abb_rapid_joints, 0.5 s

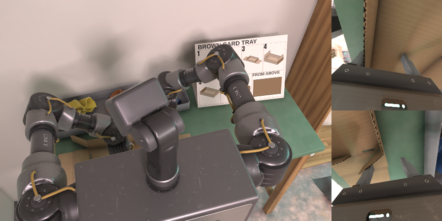R joints 86 10 -124 85 -54 -1 -100, 519 -126 47, 1 0 -100, 100 -8 0, 75. L joints 79 8 -124 106 -52 -20 90, 378 65 16, -1 -10 -99, 100 -4 0, 85. Torso joints 875. Base. Camera -244 54 1203, 59 -14 -79, -25 -97 -2
T_ROB_R: MoveAbsJ [86.1,10.3,-124.5,84.6,-54.4,-0.8,-100.2], vmax, fine, tool0;
T_ROB_R: g_MoveTo 75.2;
T_ROB_L: MoveAbsJ [78.9,8.3,-123.8,105.5,-51.7,-19.5,90.4], vmax, fine, tool0;
T_ROB_L: g_MoveTo 85.0;
Set_torso [874.7];
Set_base [0.0,0.0,0.0];

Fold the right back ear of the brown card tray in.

T_ROB_R: MoveAbsJ [84.9,3.3,-122.8,81.3,-56.7,-0.3,-96.4], vmax, fine, tool0;
T_ROB_R: g_MoveTo 48.0;
T_ROB_L: MoveAbsJ [77.8,8.7,-124.0,102.7,-50.8,-16.5,88.2], vmax, fine, tool0;
T_ROB_L: g_MoveTo 84.3;
Set_torso [873.7];
